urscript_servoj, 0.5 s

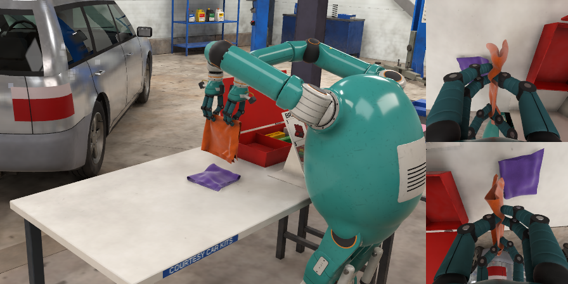R joints 122 16 -87 76 102 -78 -9, 441 148 214, 18 3 -98, -5 100 2, 0, tips 0 1 143, 12 14 143, -12 12 147. L joints 118 49 -104 76 -62 79 -43, 545 151 210, -2 2 -100, 5 -100 -2, 0, tips 0 -2 142, 12 -15 143, -12 -13 147. Torso joints 475. Base. Camera -854 1455 717, 70 -65 -30, -67 -74 4
servoj([2.1207, 0.2772, -1.5110, 1.3198, 1.7880, -1.3611, -0.1551]) # right
rq_move(255) # right
set_thumb([0.000, 0.001, 0.143]) # right
set_index([0.012, 0.014, 0.143]) # right
set_middle([-0.012, 0.012, 0.147]) # right
servoj([2.0603, 0.8481, -1.8237, 1.3245, -1.0750, 1.3759, -0.7515]) # left
rq_move(255) # left
set_thumb([0.000, -0.002, 0.142]) # left
set_index([0.012, -0.015, 0.143]) # left
set_middle([-0.012, -0.013, 0.147]) # left
set_torso([0.475])
set_base([0.000, 0.000, 0.0000])

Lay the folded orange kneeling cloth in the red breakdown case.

servoj([2.1212, 0.2754, -1.5115, 1.3222, 1.7889, -1.3610, -0.1526]) # right
set_thumb([0.000, 0.022, 0.128]) # right
set_index([0.012, 0.003, 0.139]) # right
set_middle([-0.012, -0.014, 0.135]) # right
servoj([2.0608, 0.8475, -1.8231, 1.3194, -1.0770, 1.3749, -0.7547]) # left
set_thumb([0.000, -0.023, 0.127]) # left
set_index([0.012, -0.005, 0.139]) # left
set_middle([-0.012, 0.012, 0.135]) # left
set_base([0.004, -0.043, -0.0074])
